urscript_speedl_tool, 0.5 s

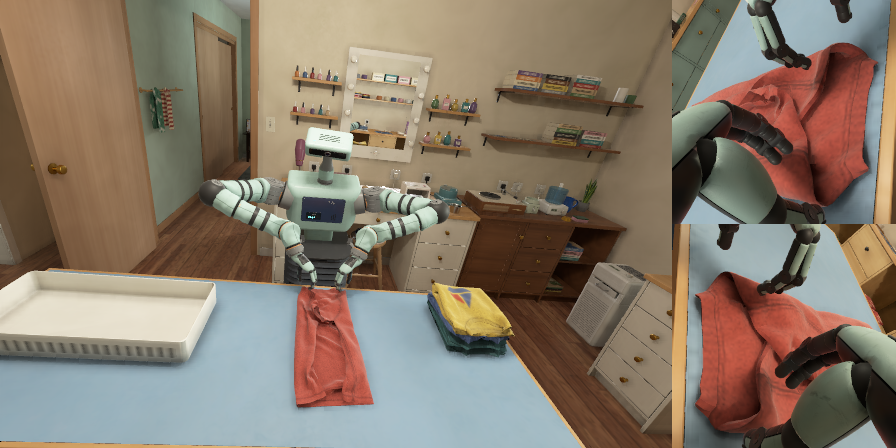R -36 662 928, 0 100 0, 77 0 -64, 47, tips 13 9 104, 18 69 105, 4 69 105. L 104 663 940, 0 100 0, 64 0 77, 47, tips 13 -10 104, 18 -69 105, 3 -69 105. Base. Camera 1514, 5 41 91, 99 -11 0

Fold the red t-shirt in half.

speedl(in_tool([-0.002, 0.002, 0.001, 0.00, 0.00, 0.00]), a=5) # right
rq_move(106) # right
set_thumb([0.000, 0.000, 0.000]) # right
set_index([0.000, 0.000, 0.000]) # right
set_middle([0.000, 0.000, 0.000]) # right
speedl(in_tool([-0.003, -0.001, 0.002, 0.00, 0.00, 0.00]), a=5) # left
rq_move(106) # left
set_thumb([0.000, 0.000, 0.000]) # left
set_index([0.000, 0.000, 0.000]) # left
set_middle([0.000, 0.000, 0.000]) # left
set_base([0.000, 0.000, 0.000])
